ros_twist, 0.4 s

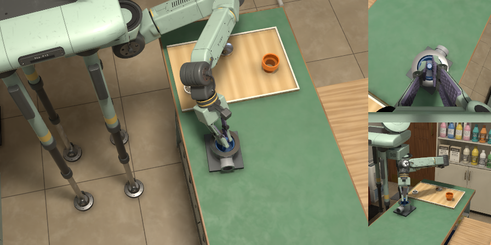R 420 -438 96, 22 -50 -84, -92 -40 0, 11. Camera 119 -1011 1423, 13 44 -89, 95 -31 -1

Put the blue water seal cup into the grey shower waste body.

twist: {linear: {x: 0.000, y: 0.001, z: -0.012}, angular: {x: 0.00, y: 0.00, z: 0.00}}
gripper: {position: 0.000}
